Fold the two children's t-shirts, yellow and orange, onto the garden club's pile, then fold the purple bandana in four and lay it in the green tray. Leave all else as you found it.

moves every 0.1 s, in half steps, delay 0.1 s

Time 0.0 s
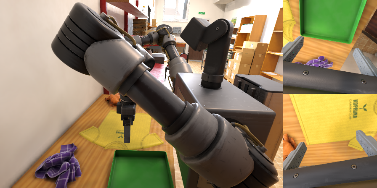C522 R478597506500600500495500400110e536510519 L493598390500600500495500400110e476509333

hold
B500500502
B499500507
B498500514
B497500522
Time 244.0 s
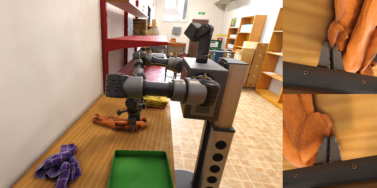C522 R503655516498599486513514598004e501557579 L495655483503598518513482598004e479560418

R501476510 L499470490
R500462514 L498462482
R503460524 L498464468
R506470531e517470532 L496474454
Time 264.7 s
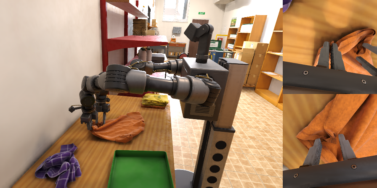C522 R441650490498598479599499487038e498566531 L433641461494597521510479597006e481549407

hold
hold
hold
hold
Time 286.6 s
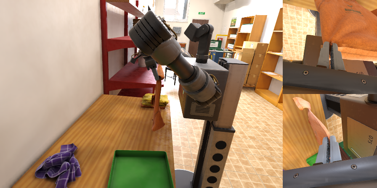C522 R535557530534591475593463491004e546503606 L526565464539591515506481598006e507507386

R455552498501502508500 L455560496501500508500
R445550498501502510500 L447554497501498510500
R441546498502502512500 L441548498502498512500
R439542498502502512500 L437544501502498512500e489510508
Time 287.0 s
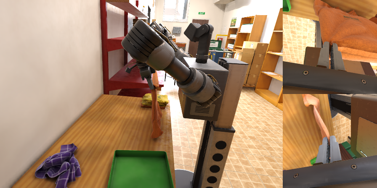C522 R527567530530592475594467491004e540507605 L518578464536592516506481598006e502512386

R437540499502502512500 L436540501502500512500
R437542501502500512500e475506481 L437538499502498512500
R437544501502500512500 L437538499502498512500
R437544501502502514500 L437540499502498514500
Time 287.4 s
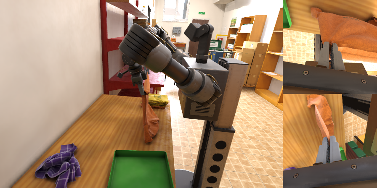C522 R515575530523594476596473490004e534509602 L506586464529594517507480598006e499515388

R438546503502502514500 L439542500502500514500
R438548505502502514500 L440546504502498512500
R438550507502502514500 L441548508502498512500
R440552506502502514500 L441550508500498514500
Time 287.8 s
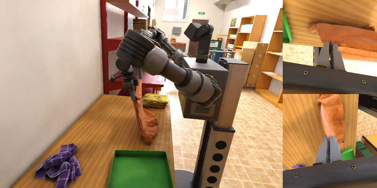C522 R503585530515596477598482489004e529512599 L494594464521596519508479598006e496519390

R443552508502502514500 L440550506502498514500
R445552508502502514500e479520491 L442550506502498514500e484522512
R442550506502502514500 L442552506502498514500e486522512
R442550506502502514500 L444552506502500514500
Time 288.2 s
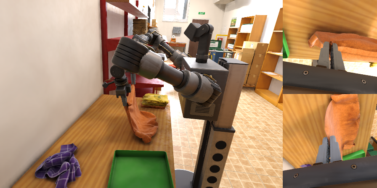C522 R491595531507597478599490487004e524517597 L482604465513597520508479598006e492524393

R443550508502502516500 L444552506502498514500
R443554510502502516500 L442550506502498514500
R443554510502500516500 L442550506502498514500
R445552510502502514500 L445548508502498514500
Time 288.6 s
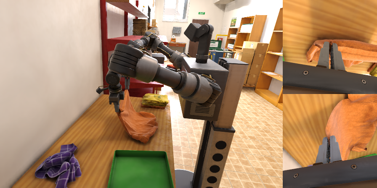C522 R480605533497598479599500486004e519523596 L471615466504598521509479597006e489530396

R443552510502502514500 L447548507502498514500
R441552510502502514500 L449548507502498514500
R443552508502502514500 L449548507502500512500
R445554508502502514500e478534487 L449548509502500512500
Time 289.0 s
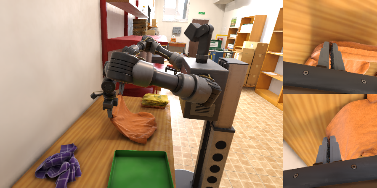C522 R469615535489597480599508486004e514530594 L460624468495598522510479597006e486537398

R445552508502502512500e480532487 L451544509501498510500
R443550510502502512500e480534487 L455544508501498510500
R445552508502500512500e480538485 L456542506501498510500
R445554508502500512500 L456542506501500510500
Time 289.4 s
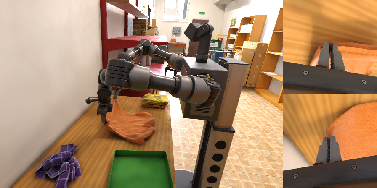C522 R458626536481597482598516485004e510537591 L451633469489597522511479597006e483543402

R444554506502502512500 L458540504501500510500
R444554506502502512500 L458540504501500510500
R446554506502502512500 L460540504501498508500
R445552508502500512500 L458540506501498508500
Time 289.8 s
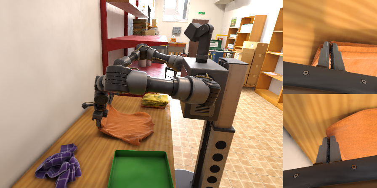C522 R447637538474595483596523484004e506545588 L442642470483596523512479597006e481550405

R444552506499500510500 L458538506501498508500
R445552508499502510500 L460538504501500508500
R450550505501502510500 L464534503501500506500
R456542504501502508500 L470528504501500504500e497518519
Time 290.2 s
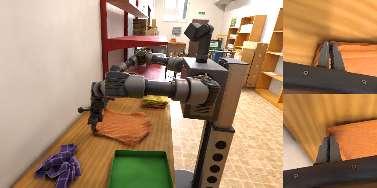C522 R436647539468593483594529484004e503555584 L434649471478595524512479597006e480556408

R468528504501500506500 L478518503501498504500
R478518505501500504500 L486512502
R490508503 L492506501500500502500
hold
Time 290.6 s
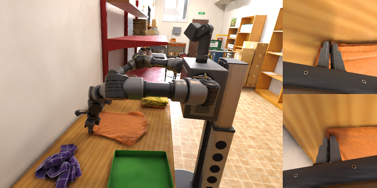C522 R429654540465592484593533484004e501561580 L429654472476594524512478597006e479559411

R498502498500500502500
hold
R500502500
hold
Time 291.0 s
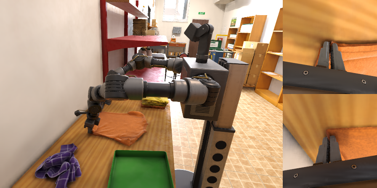C522 R428654540464592484593534484004e501562580 L429654472476594524512478597006e479560412

hold
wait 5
L500502500500500500522
hold
hold
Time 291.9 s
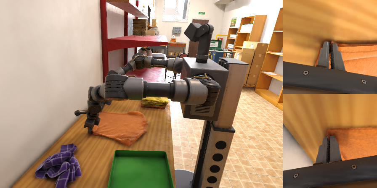C522 R429654540464592484593534484004e501562580 L429654472476594524512478597008e479560412

hold
R500500500
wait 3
L500492500500500500505
L502480498
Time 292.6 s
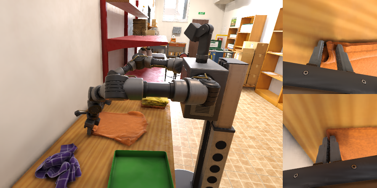C522 R429654540464592484593534484004e501562580 L429654472476594524512478597028e479560412

L505464493500500500512
L510450484
L509450481
L507460479
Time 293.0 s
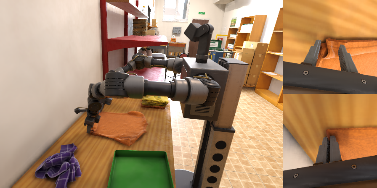C522 R429654540464592484593534484004e501562580 L430648471476594524512478597040e480556409

L506478485
hold
hold
hold
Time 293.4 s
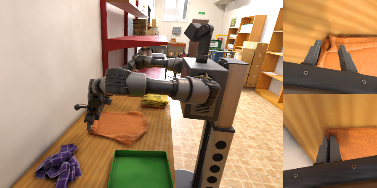C522 R429654540464592484593534484004e501562580 L431643468476594524512478597040e481552405

L496506503
L491514505500500498500
L485526510
L482536513499500496500
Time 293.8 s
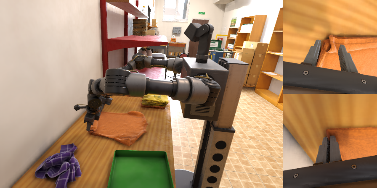C522 R429654540464592484593534484004e501562580 L430644468476594524512478597040e481553406

L482538513499500496500
L483532510499500496500
L489526508
L494522503
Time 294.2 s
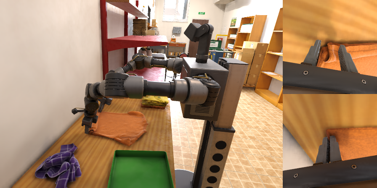C522 R429654540464592484593534484004e501562580 L427650470479595524512478597040e479558412

L498520500
L500518500
L500516502
L502516502
